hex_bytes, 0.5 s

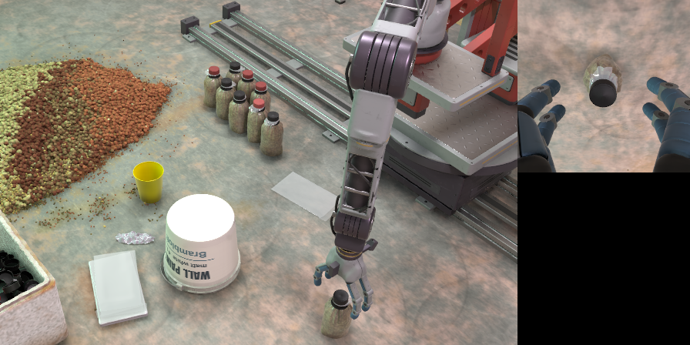R 239 1269 1020, 0 100 0, 64 0 -77, 106, tips 18 -61 146, 18 61 146, -18 61 146, -18 -61 147. Base. Camera 1413, 2 66 75, 100 -3 0

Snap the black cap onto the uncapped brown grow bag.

7D57FC5F6800800800279800800800800800800800800800800800800800800800
